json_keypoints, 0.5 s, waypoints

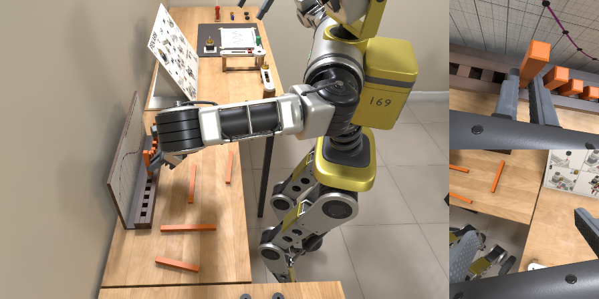R 335 -279 377, 41 41 -82, 71 -70 1, 110. L 503 206 67, 67 23 -71, 32 -95 0, 13. Base. Camera 101 781 769, 21 -69 -69, -96 -29 0
{"right": {"points": [286.0, -327.8, 475.3, 288.8, -233.4, 376.7, 381.1, -324.9, 377.4]}, "left": {"points": [423.0, 179.1, 152.8, 508.1, 190.8, 67.4, 497.6, 222.0, 67.4]}, "base": [0.0, 0.0, 0.000]}

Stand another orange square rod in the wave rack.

{"left": {"points": [422.9, 179.1, 149.8, 510.3, 184.1, 64.4, 495.3, 228.6, 64.5]}}
